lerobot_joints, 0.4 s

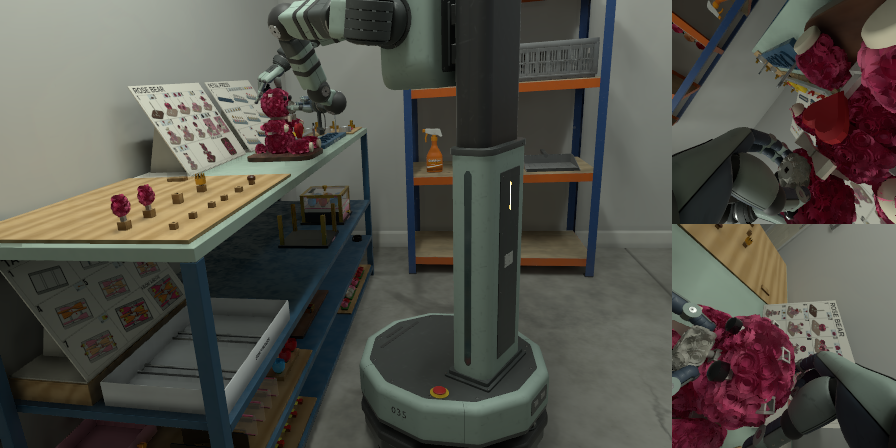R joints 105 -3 33 35 -1 -48 -78, 687 3 970, 24 -4 -97, 18 98 1, 60, tips 12 -10 103, 13 88 104, 5 36 63, -8 34 55. L joints 101 -2 35 99 -23 85 -147, 589 -13 945, 90 44 1, -44 90 -1, 34, tips 13 -15 104, 20 -62 105, 5 -61 105, -8 -36 47. Torso joints 711. Base. Camera -654 1120 1026, 66 -69 -28, -73 -68 -7
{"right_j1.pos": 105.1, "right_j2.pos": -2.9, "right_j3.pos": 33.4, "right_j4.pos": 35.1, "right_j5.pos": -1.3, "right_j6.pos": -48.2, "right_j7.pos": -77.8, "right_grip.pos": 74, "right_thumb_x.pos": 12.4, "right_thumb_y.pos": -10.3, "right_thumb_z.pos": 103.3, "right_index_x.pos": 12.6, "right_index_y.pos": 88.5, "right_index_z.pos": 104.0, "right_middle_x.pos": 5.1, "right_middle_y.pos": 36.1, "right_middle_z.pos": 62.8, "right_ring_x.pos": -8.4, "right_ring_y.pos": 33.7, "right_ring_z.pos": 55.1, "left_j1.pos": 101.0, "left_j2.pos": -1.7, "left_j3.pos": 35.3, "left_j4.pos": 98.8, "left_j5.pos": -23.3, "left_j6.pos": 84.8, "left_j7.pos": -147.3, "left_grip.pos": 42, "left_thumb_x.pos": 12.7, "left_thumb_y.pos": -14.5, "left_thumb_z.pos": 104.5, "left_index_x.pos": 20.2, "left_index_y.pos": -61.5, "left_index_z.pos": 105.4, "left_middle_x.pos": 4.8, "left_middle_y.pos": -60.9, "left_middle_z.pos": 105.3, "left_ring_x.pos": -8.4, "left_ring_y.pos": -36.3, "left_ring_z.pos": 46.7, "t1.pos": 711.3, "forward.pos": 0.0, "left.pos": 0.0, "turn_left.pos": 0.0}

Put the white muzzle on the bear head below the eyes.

{"right_j1.pos": 105.1, "right_j2.pos": -2.9, "right_j3.pos": 33.4, "right_j4.pos": 35.1, "right_j5.pos": -1.3, "right_j6.pos": -48.2, "right_j7.pos": -77.8, "right_grip.pos": 74, "right_thumb_x.pos": 12.3, "right_thumb_y.pos": -10.5, "right_thumb_z.pos": 103.4, "right_index_x.pos": 12.5, "right_index_y.pos": 89.0, "right_index_z.pos": 103.8, "right_middle_x.pos": 5.1, "right_middle_y.pos": 36.0, "right_middle_z.pos": 62.8, "right_ring_x.pos": -8.5, "right_ring_y.pos": 33.8, "right_ring_z.pos": 54.5, "left_j1.pos": 101.1, "left_j2.pos": -1.4, "left_j3.pos": 35.1, "left_j4.pos": 98.5, "left_j5.pos": -23.3, "left_j6.pos": 84.2, "left_j7.pos": -147.1, "left_grip.pos": 24, "left_thumb_x.pos": 13.6, "left_thumb_y.pos": -33.5, "left_thumb_z.pos": 100.5, "left_index_x.pos": 18.9, "left_index_y.pos": -51.6, "left_index_z.pos": 103.4, "left_middle_x.pos": 4.8, "left_middle_y.pos": -52.9, "left_middle_z.pos": 103.0, "left_ring_x.pos": -8.4, "left_ring_y.pos": -35.9, "left_ring_z.pos": 47.1, "t1.pos": 711.3, "forward.pos": 0.0, "left.pos": 0.0, "turn_left.pos": 0.0}
